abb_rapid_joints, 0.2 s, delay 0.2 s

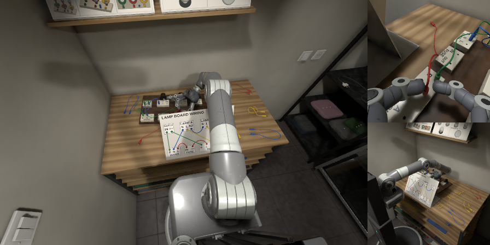R joints 10 78 0 48 -1 117 -93, 663 65 83, -41 71 -58, 85 52 3, 11, tips 0 -18 157, 30 125 157, 0 16 160, -30 125 157. Torso joints 838. Base. Head -9 55. Camera 11 145 876, 56 -9 -82, -16 -99 0
MoveAbsJ [10.4,78.4,0.2,47.7,-0.6,116.7,-93.1], vmax, fine, tool0;
g_MoveTo 11.4;
Set_thumb [0.0,-18.5,157.5];
Set_index [30.3,125.2,156.6];
Set_middle [0.0,16.3,160.1];
Set_ring [-30.3,124.7,156.8];
Set_torso [838.0];
Set_base [0.0,0.0,0.0];
Set_head [-9.3,55.1];

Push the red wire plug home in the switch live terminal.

MoveAbsJ [10.5,79.0,0.2,47.3,-0.5,116.6,-93.1], vmax, fine, tool0;
g_MoveTo 0.0;
Set_thumb [0.0,-12.1,157.5];
Set_index [30.3,125.8,156.0];
Set_middle [0.0,8.7,160.2];
Set_ring [-30.3,124.6,156.9];
Set_base [-0.1,0.0,0.0];
